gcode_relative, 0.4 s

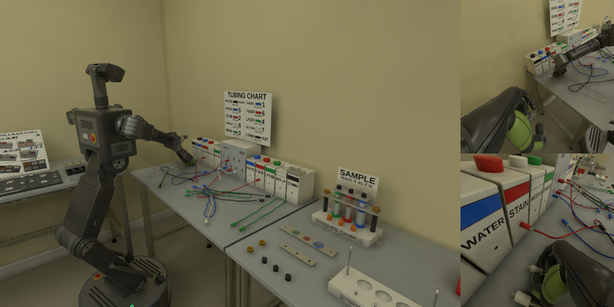R 597 -23 849, 45 8 -89, -11 -98 -14, 2, tips 18 34 106, 19 58 108, 7 44 65, -10 41 57, -22 41 52. L 424 377 1069, -25 -36 -90, -82 57 0, 17, tips 17 -25 106, 17 -70 108, 6 -43 74, -10 -41 66, -21 -39 60. Base. Camera -628 -1280 1445, 77 57 -28, 59 -81 -1

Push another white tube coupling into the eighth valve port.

T1 G91 G1 X-1.1 Y-5.6 Z20.7 A0.0 B0.0 C0.0 S0.2
T1 M100 (thumb) 0.7 2.9 -1.5
T1 M100 (index) 0.2 -1.3 -2.0
T1 M100 (middle) 0.0 1.0 -0.5
T1 M100 (ring) -0.9 1.0 -1.2
T1 M100 (little) -0.3 0.9 -0.6
T2 G91 G1 X0.0 Y0.0 Z0.0 A0.0 B0.0 C0.0 S17.1
